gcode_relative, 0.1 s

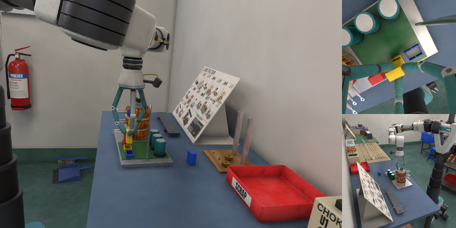R 392 -236 83, 0 0 -100, -96 -28 0, 15, tips 0 -15 198, 10 6 198, -13 7 198. Base. Camera 96 -971 373, 50 82 -27, 86 -50 9

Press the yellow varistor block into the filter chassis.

G91 G1 X0.0 Y0.0 Z0.0 A0.0 B0.0 C0.0 S0.0
